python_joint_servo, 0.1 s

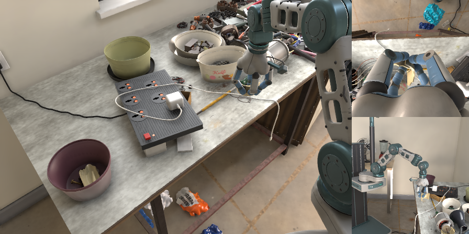R joints -13 -4 36 83 0 61 -71, 654 167 115, 0 0 -100, 3 100 0, 22, tips 0 -17 158, 8 0 153, 0 24 158, -19 0 158. Torso joints 530. Camera -88 326 721, 70 10 -70, 9 -99 -6
arm.servo_j([-0.227, -0.064, 0.627, 1.444, -0.002, 1.071, -1.244])
arm.gripper.move(0.022)
arm.move_thumb(0.000, -0.017, 0.158)
arm.move_index(0.008, 0.000, 0.153)
arm.move_middle(0.000, 0.024, 0.158)
arm.move_ring(-0.019, 0.000, 0.158)
torso.move(0.530)

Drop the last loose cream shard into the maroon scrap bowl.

arm.servo_j([-0.228, -0.064, 0.621, 1.441, -0.003, 1.081, -1.243])
arm.gripper.move(0.007)
arm.move_thumb(0.000, -0.008, 0.154)
arm.move_index(0.007, 0.000, 0.152)
arm.move_middle(0.000, 0.010, 0.152)
arm.move_ring(-0.008, 0.001, 0.152)
